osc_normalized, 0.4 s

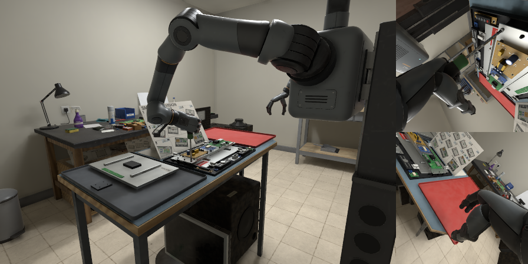R 447 -535 184, 0 1 -100, 86 51 0, 63, tips 16 7 123, 27 86 125, 6 86 125, -16 86 121. L 542 114 180, 38 -90 -20, 91 33 25, 29, tips 17 6 124, 24 -40 68, 6 -39 65, -13 -39 60. Base. Camera -131 809 370, 67 -71 -22, -73 -69 -1

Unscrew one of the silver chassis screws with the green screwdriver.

[0.000, 0.000, 0.000, 0.000, 0.000, 0.000, -0.29, 0.000, 0.000, 0.000, 0.000, 0.000, 0.000, 0.000, 0.000, 0.000, 0.000, 0.000, 0.000, 0.094, 0.060, -0.007, 0.000, -0.002, 0.451, 0.36, 0.000, 0.000, 0.000, 0.000, 0.000, 0.000, 0.000, -0.017, 0.027, 0.000, 0.028, -0.020, 0.000, 0.000, 0.000]
